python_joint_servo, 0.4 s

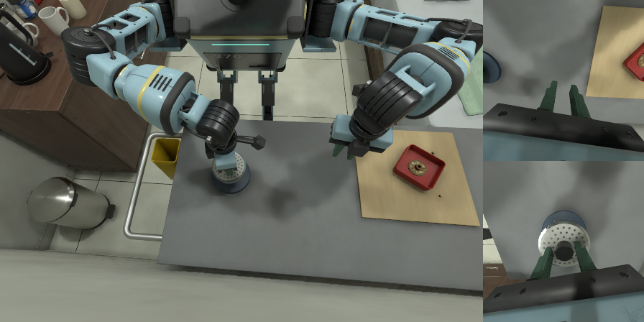R joints 147 13 -107 88 114 -80 148, 514 -20 102, 0 0 -100, 98 20 0, 42. L joints 142 50 -89 100 -75 103 -140, 506 275 172, 0 0 -100, 21 98 0, 25. Torso joints 330. Base. Camera 763 59 709, -39 -6 -92, -5 100 -5
right.servo_j([2.560, 0.219, -1.876, 1.538, 1.997, -1.397, 2.588])
right.gripper.move(0.042)
left.servo_j([2.477, 0.880, -1.561, 1.747, -1.301, 1.800, -2.452])
left.gripper.move(0.025)
torso.move(0.330)
base.move(0.000, 0.000, 0.000)

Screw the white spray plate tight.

right.servo_j([2.487, 0.240, -1.784, 1.543, 1.919, -1.460, 1.760])
left.servo_j([2.473, 0.881, -1.562, 1.749, -1.303, 1.797, -2.451])
torso.move(0.332)
